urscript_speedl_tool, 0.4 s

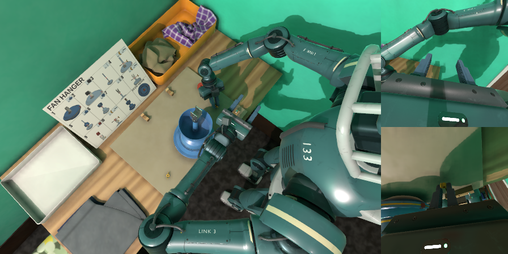R 125 1017 435, 27 84 -46, 86 0 51, 12. L 205 724 313, 60 3 80, 80 -2 -60, 60. Base. Camera 1059, 0 95 30, 100 0 0

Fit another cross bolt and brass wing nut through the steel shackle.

speedl(in_tool([-0.002, -0.002, -0.005, 0.00, 0.00, 0.00]), a=5) # right
rq_move(255) # right
speedl(in_tool([-0.015, -0.006, 0.013, 0.21, -0.22, -0.04]), a=5) # left
rq_move(116) # left
set_base([0.000, 0.000, 0.000])
